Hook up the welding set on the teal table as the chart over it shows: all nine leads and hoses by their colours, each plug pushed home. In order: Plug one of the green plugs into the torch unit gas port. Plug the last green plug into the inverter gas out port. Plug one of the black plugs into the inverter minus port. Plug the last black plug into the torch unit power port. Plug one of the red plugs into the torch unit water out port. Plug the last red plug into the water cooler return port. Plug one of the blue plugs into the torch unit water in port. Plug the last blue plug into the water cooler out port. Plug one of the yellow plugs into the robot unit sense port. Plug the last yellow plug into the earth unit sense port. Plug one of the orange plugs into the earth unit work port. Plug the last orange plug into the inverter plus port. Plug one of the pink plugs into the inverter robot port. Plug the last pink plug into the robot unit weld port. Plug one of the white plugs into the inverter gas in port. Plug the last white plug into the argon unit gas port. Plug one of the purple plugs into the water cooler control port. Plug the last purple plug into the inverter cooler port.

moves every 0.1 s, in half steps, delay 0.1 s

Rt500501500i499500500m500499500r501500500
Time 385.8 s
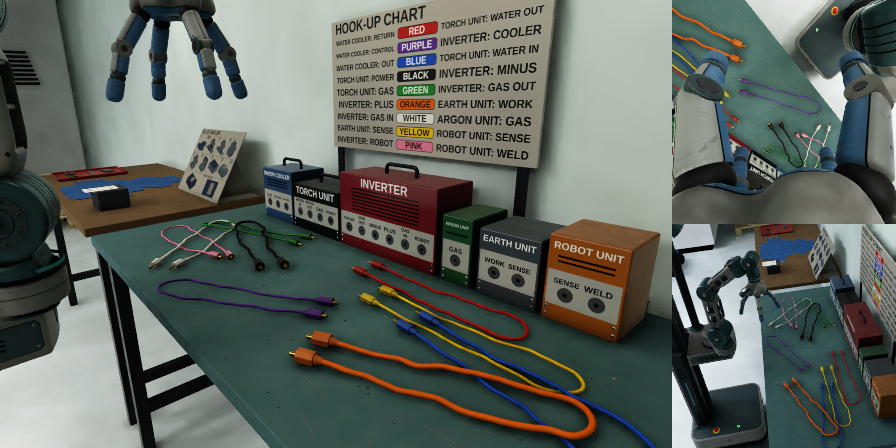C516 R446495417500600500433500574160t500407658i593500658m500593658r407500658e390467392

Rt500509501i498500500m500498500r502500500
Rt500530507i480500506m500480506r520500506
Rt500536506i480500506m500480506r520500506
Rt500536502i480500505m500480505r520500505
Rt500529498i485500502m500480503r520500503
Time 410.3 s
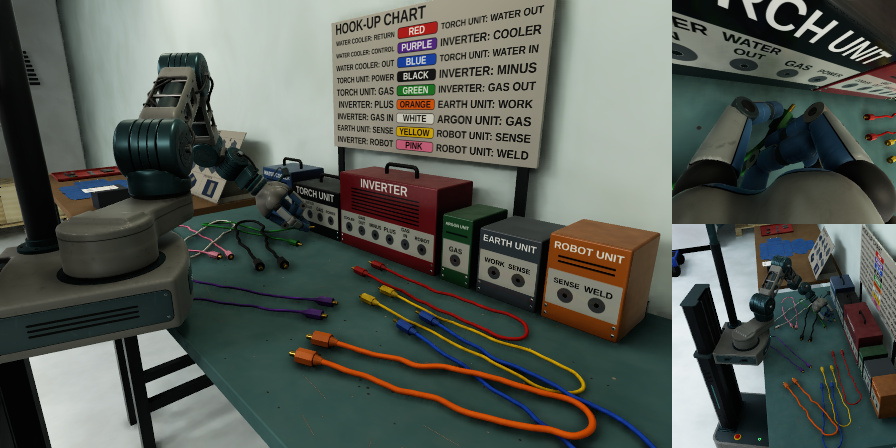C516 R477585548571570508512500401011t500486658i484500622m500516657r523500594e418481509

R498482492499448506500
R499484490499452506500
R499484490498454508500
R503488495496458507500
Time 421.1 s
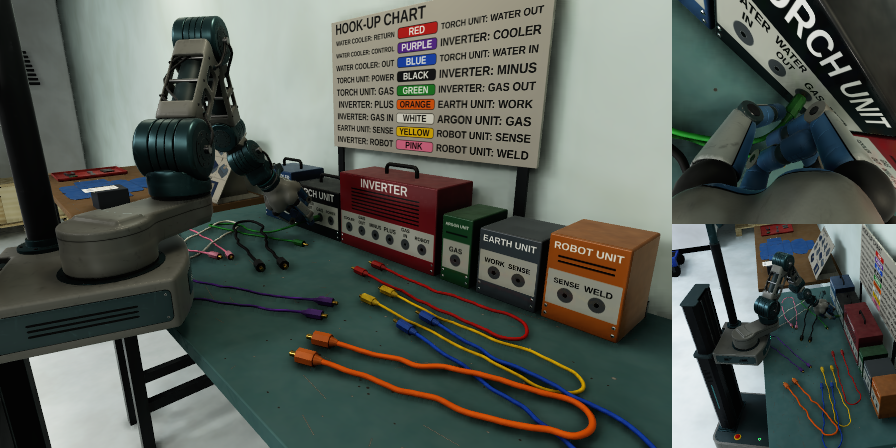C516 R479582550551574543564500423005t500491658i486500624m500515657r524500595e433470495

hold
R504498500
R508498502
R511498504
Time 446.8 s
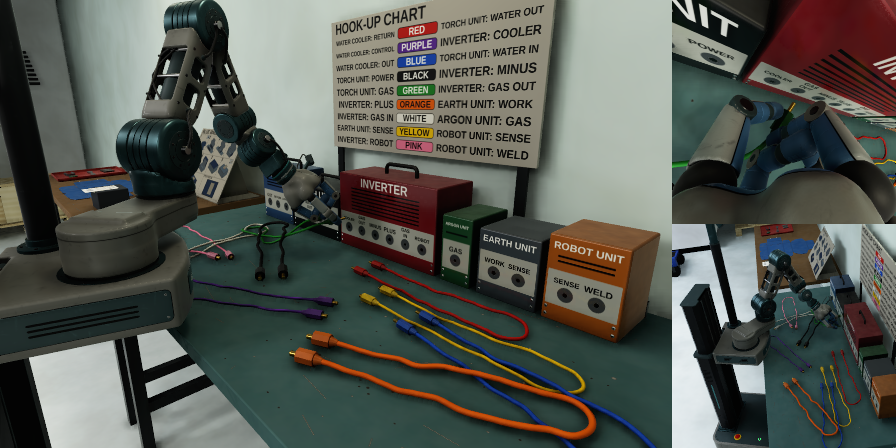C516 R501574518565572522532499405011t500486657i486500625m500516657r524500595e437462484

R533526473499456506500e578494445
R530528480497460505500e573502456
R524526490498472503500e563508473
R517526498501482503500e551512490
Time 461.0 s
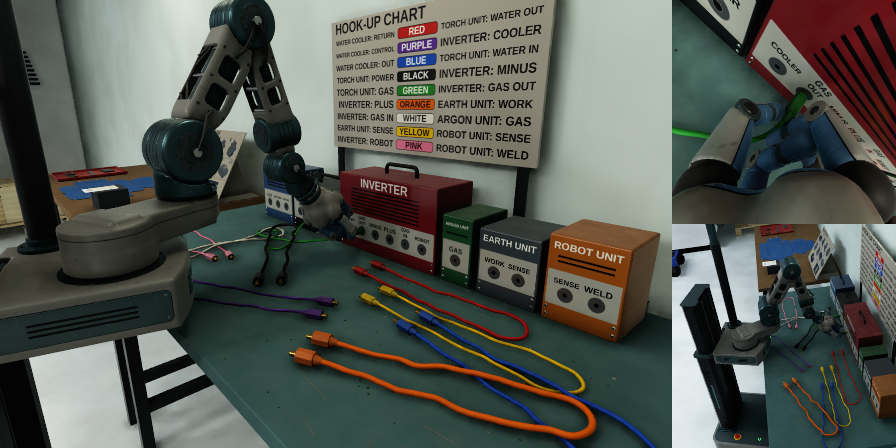C516 R507583515552574542563500422003t500489658i486500624m500511655r524500596e458465475

Rt500507497
Rt500508496
hold
R500498500
R504496500
R508494502
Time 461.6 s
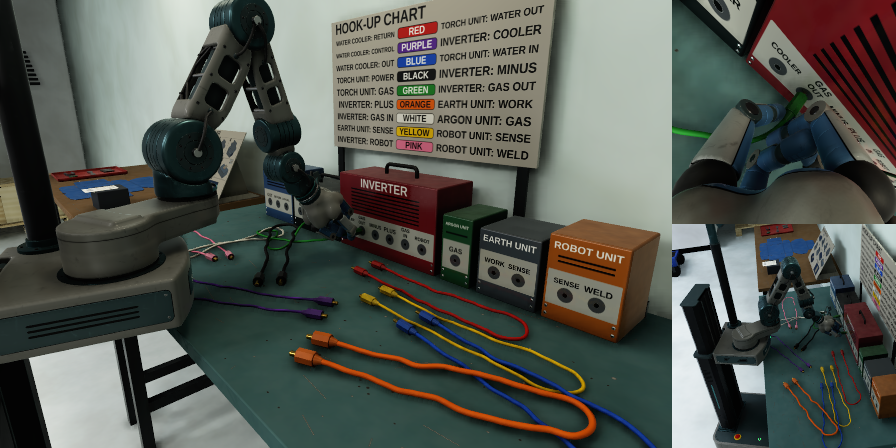C516 R507583515552574542563500423002t500490658i486500624m500511656r524500596e458465475

R510494503
R513494505t500501500
R515496506t500501499
R516496509t500502498
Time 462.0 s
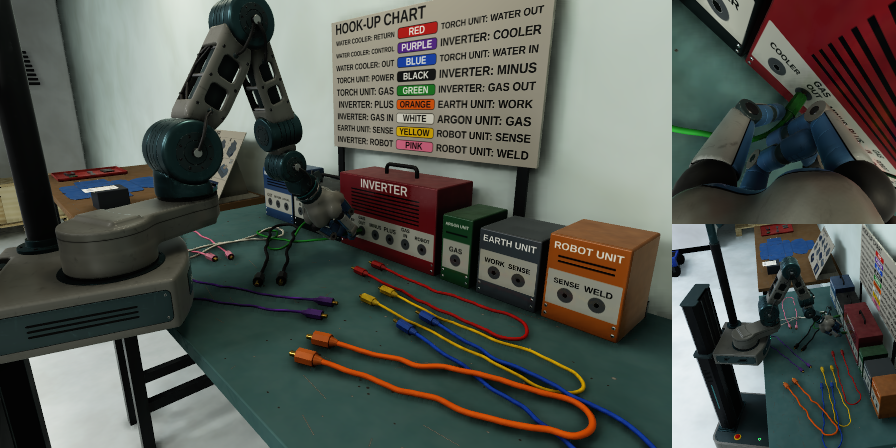C516 R507583515551575542563500423003t500489659i486500624m500510655r524500596e459465474

R517494511t500505497
R518494512t500508496
R522494514t500511496
hold
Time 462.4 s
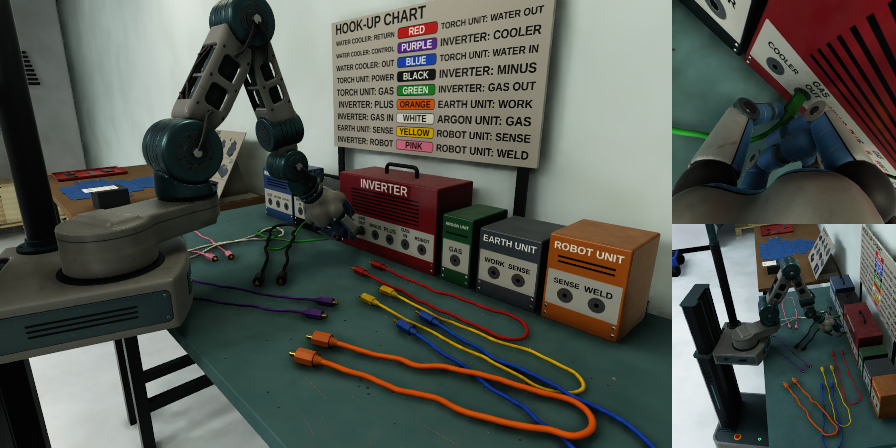C516 R508583515551575542563500423002t500488658i486500624m500509654r524500596e459465474

hold
Rt500502499
Rt500503498
Rt500504497
R522494514t500507496
R522494514505502496500t500510496
R524494515507502492500t500512495
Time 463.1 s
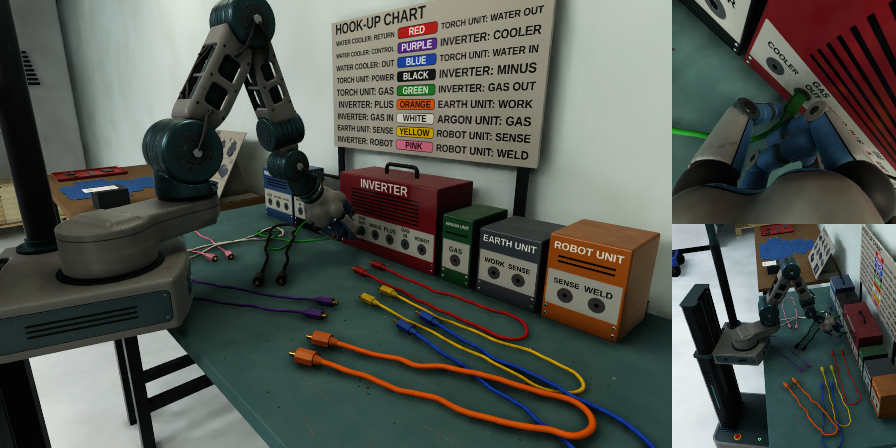C516 R508583515551575542564500423002t500488658i486500624m500509654r524500596e459465474

hold
R524494514503502495500
R524494514
hold
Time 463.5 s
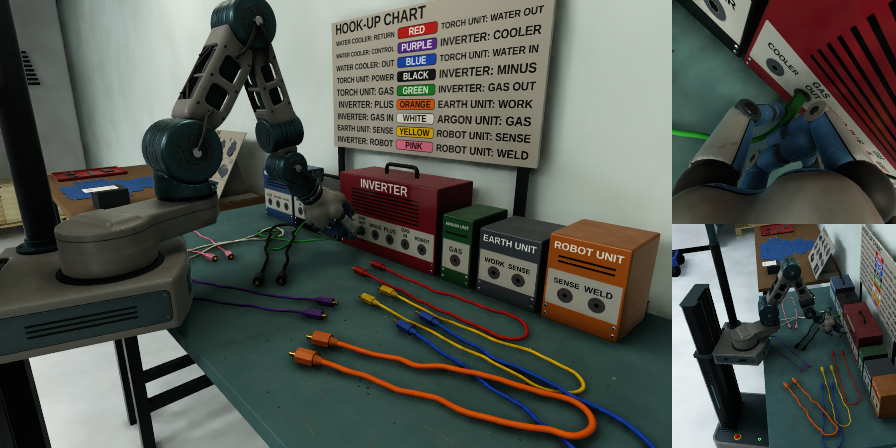C516 R508583515552574542563500423002t500489658i486500624m500510655r524500596e459465475

hold
R526494515503502495500
R528494516504502493500
hold
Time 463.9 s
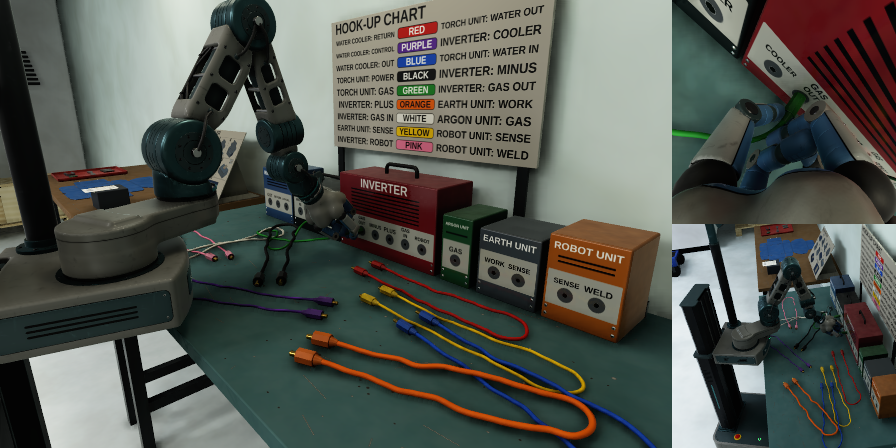C516 R509583516553574542563500422002t500490658i486500624m500510655r524500596e460466476

R523492513
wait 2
R512496507
R506498501
R504498500
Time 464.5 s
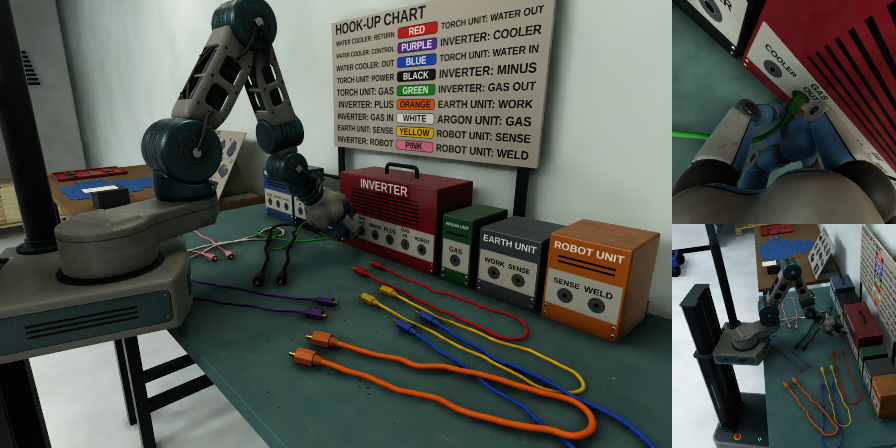C516 R509583515553573543563499422002t500490658i486500624m500511655r524500596e460466476

hold
Rt500501500
Rt500502499
Rt500503498
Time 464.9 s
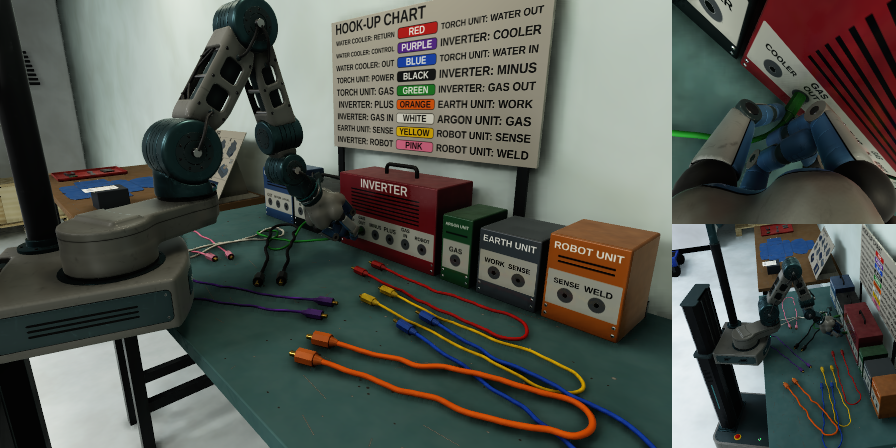C516 R509583515554572543563499422002t500489659i486500624m500510655r524500596e460466476

Rt500492499m500505500
hold
Rt500492499
Rt500493498m500505500
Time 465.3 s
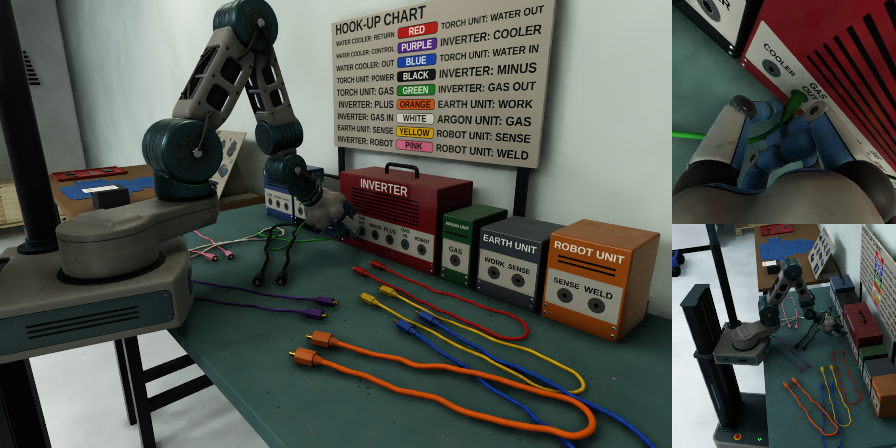C516 R509583515554572543563499422013t500482658i486500624m500514655r524500596e460466476

Rt500493500m500505500
Rt500497501m500505500
Rt500501502m500506502
Rt500502501m500504502
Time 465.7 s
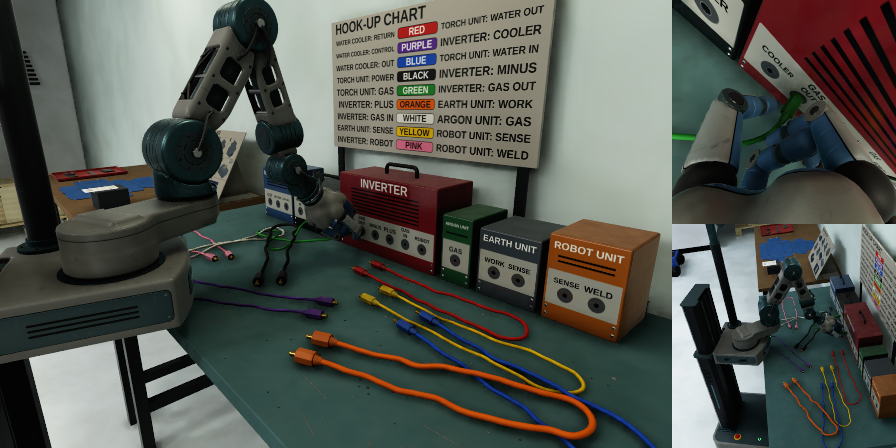C516 R509583516554572543563499422024t500475657i486500624m500518655r524500596e460466476

Rt500502500
Rm500501501
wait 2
R486488488499502502500
R473476478498504503500
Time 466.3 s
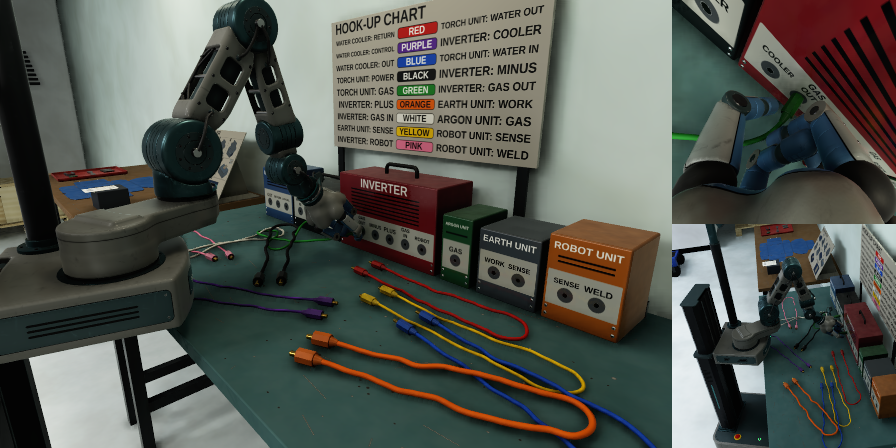C516 R509583515554572543562499422026t500478658i486500624m500522657r524500596e458465475

R467472477493512508500e413480479
R469476481490522515500e400482490
R469476481487530520500e403482497
R472474476486536524500e414486498
